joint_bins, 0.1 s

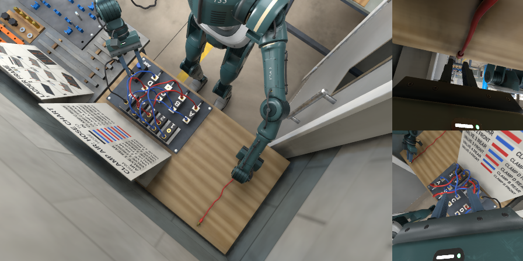R joints 96 47 -80 115 94 -64 10, 461 -66 335, 31 53 -79, 87 -50 0, 44. L joints 73 44 -121 40 110 -105 -8, 347 489 32, -79 0 -61, 0 -100 0, 22. Torso joints 486. Base. Camera 640 366 1208, -15 -12 -98, -62 79 0

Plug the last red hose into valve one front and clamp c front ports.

128 128 128 128 128 128 128 103 127 127 128 126 128 128 127 52 128 128 128 128
